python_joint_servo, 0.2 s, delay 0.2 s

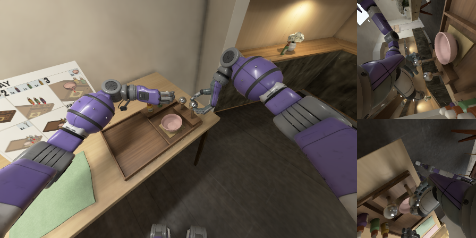R joints 92 22 -58 57 93 -100 150, 566 -52 137, 4 85 -52, -59 -40 -70, 34, tips 14 23 124, 21 72 126, 4 71 125, -13 66 122. L joints 63 34 -33 78 114 -61 -141, 599 83 151, 72 -57 -40, 57 81 -13, 52, tips 15 -13 124, 21 -80 125, 4 -81 125, -13 -81 122. Torso joints 441. Base. Head 3 51. Camera 159 4 520, 63 3 -77, 5 -100 0
right.servo_j([1.598, 0.377, -1.007, 1.004, 1.620, -1.749, 2.614])
right.gripper.move(0.034)
right.move_thumb(0.014, 0.023, 0.124)
right.move_index(0.021, 0.072, 0.126)
right.move_middle(0.004, 0.071, 0.125)
right.move_ring(-0.013, 0.066, 0.122)
left.servo_j([1.096, 0.590, -0.573, 1.367, 1.993, -1.057, -2.469])
left.gripper.move(0.052)
left.move_thumb(0.015, -0.013, 0.124)
left.move_index(0.021, -0.080, 0.125)
left.move_middle(0.004, -0.081, 0.125)
left.move_ring(-0.013, -0.081, 0.122)
torso.move(0.441)
base.move(0.000, 0.000, 0.000)
head.move(0.049, 0.883)

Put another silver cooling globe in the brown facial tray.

right.servo_j([1.566, 0.357, -1.018, 0.955, 1.596, -1.716, 2.561])
right.gripper.move(0.019)
right.move_thumb(0.015, 0.030, 0.123)
right.move_index(0.021, 0.065, 0.124)
right.move_middle(0.004, 0.069, 0.125)
left.servo_j([0.971, 0.747, -0.649, 1.683, 1.851, -0.701, -1.985])
left.gripper.move(0.038)
left.move_thumb(0.015, -0.021, 0.124)
left.move_index(0.021, -0.074, 0.125)
left.move_middle(0.004, -0.074, 0.125)
left.move_ring(-0.013, -0.075, 0.122)
